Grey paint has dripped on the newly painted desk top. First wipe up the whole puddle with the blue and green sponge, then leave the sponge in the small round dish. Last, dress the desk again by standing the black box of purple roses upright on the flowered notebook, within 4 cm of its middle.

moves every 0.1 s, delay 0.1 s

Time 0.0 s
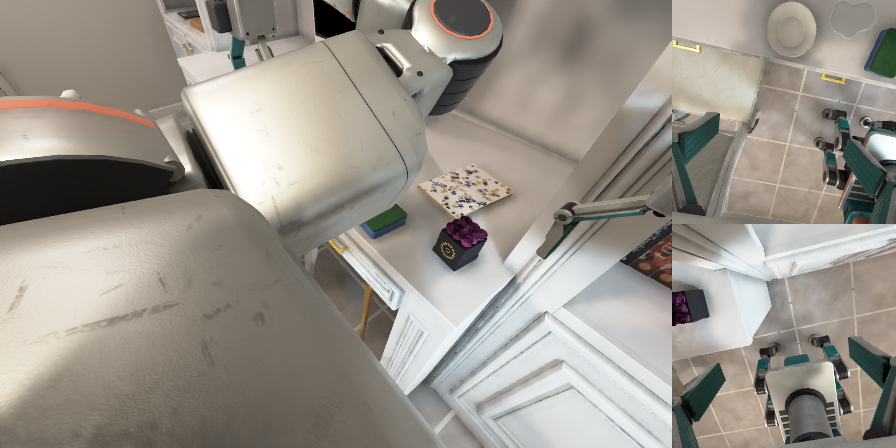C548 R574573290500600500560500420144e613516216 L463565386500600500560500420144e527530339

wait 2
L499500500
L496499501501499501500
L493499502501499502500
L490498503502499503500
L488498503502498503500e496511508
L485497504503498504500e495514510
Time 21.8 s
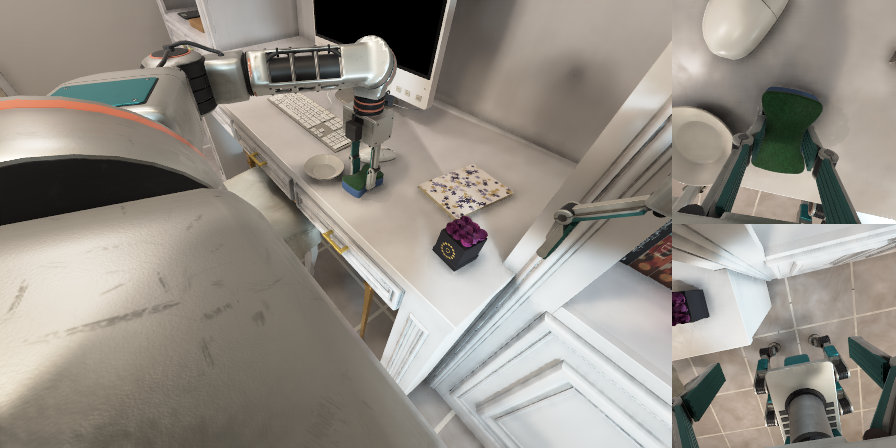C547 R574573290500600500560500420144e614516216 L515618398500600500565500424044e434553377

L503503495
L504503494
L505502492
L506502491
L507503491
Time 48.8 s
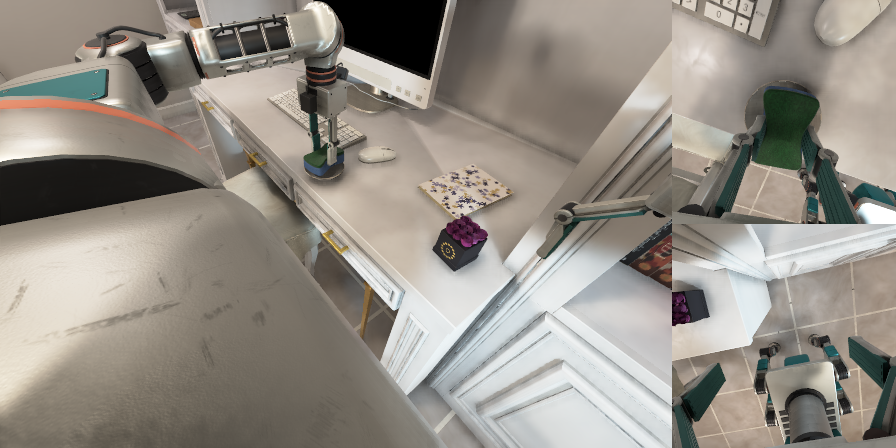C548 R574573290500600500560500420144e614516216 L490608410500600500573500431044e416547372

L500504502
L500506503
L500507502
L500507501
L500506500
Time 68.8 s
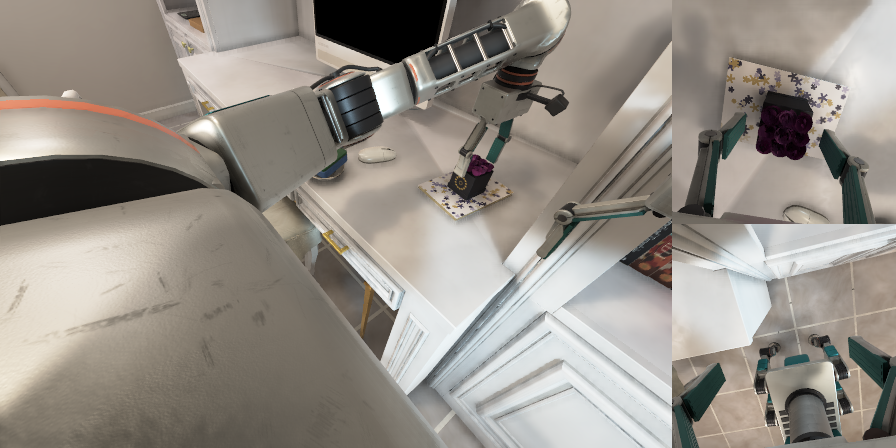C548 R574573290500600500560500420144e614516216 L580600391500600500413500450097e503557363

L498461499
L492461495
L485462491500500501505e484474511
L477469487e472477517
L470476484e464479521
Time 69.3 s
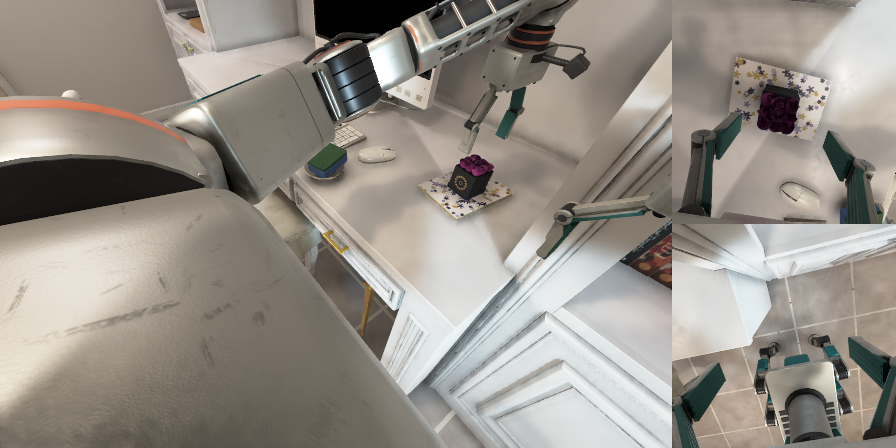C548 R574573290500600500560500420144e614516216 L577584389500600501413500450103e502547365

L466484481e459485521
L465489479498500500505
L465490480
L466490481e463484513
L468491483e467483510
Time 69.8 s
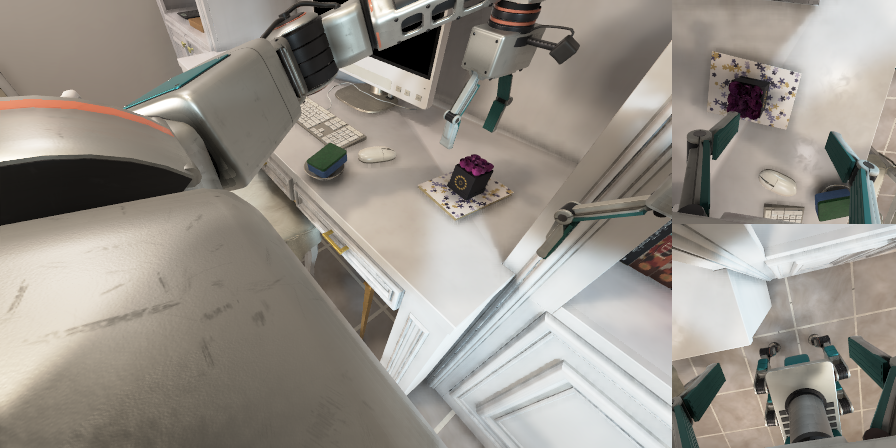C548 R574573290500600500560500420144e614516216 L563577381501600501413501450108e485541373

L471492484
L475492486
L480493489499500501503
L485494492
L490496494
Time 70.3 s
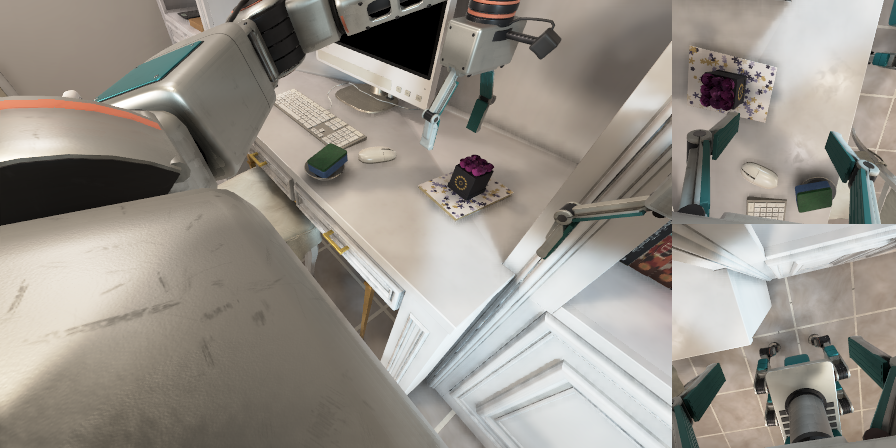C548 R575572288500600500559500419144e614514214 L553572374501600500413501451108e474534375

L494498496
hold
hold
hold
hold
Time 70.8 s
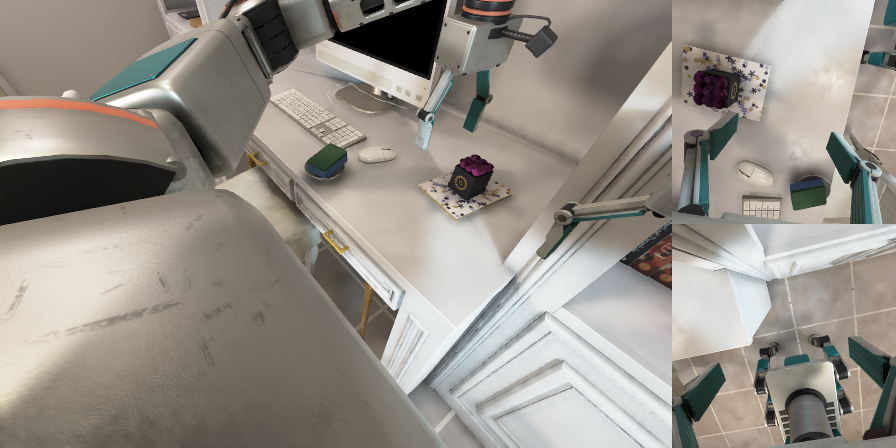C548 R574574290500600500560500420144e614516216 L550573374500600500413500450111e470535377

hold
hold
hold
hold
hold
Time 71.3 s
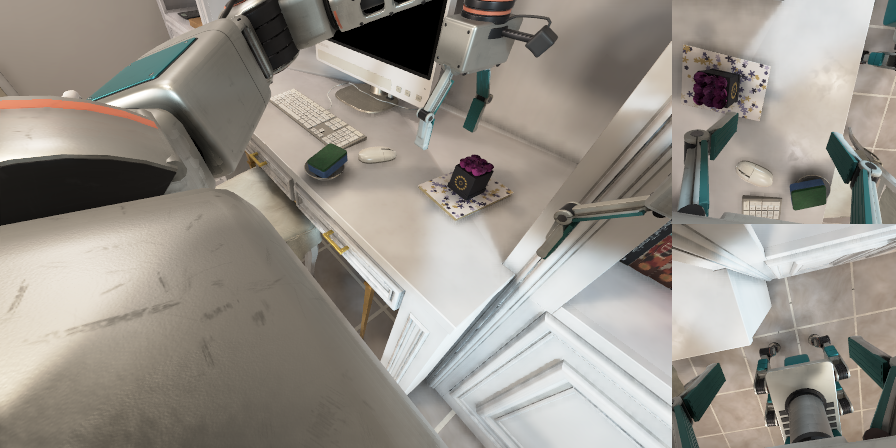C548 R574574290500600500560500420144e614516216 L550573374500600500413500450111e470534377

hold
hold
hold
hold
hold
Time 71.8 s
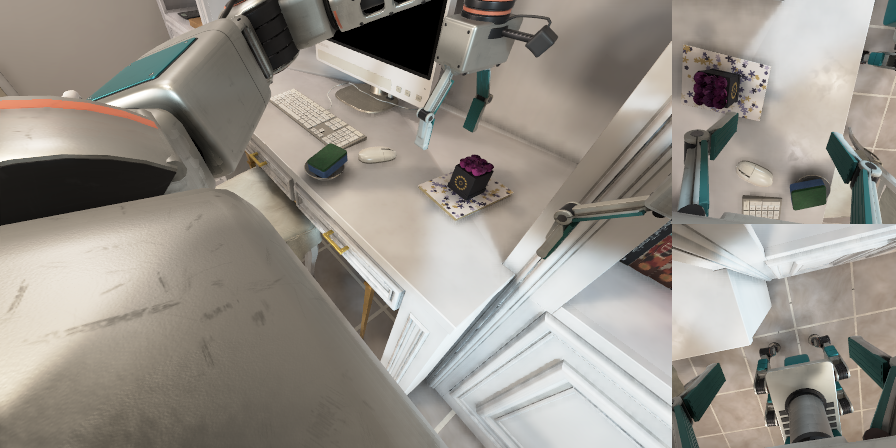C548 R574574290500600500560500420144e614516216 L550573374500600500413500450111e470534377

hold
hold
hold
hold
hold
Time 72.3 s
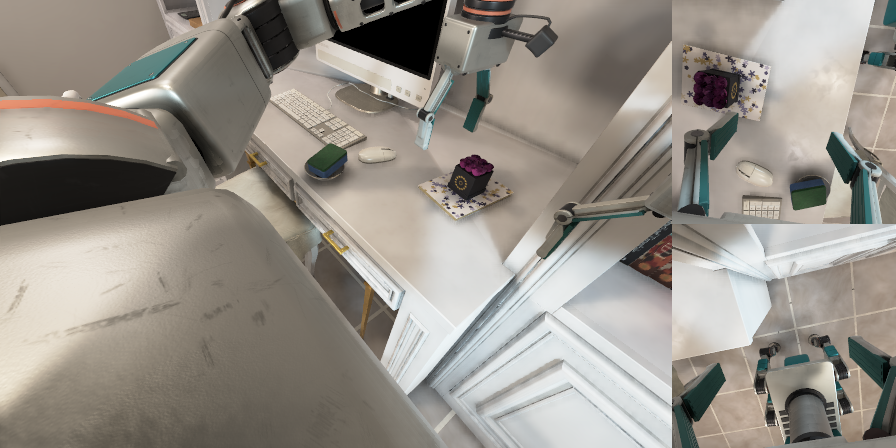C548 R574574290500600500560500420144e614516216 L550573374500600500413500450111e470534377

done
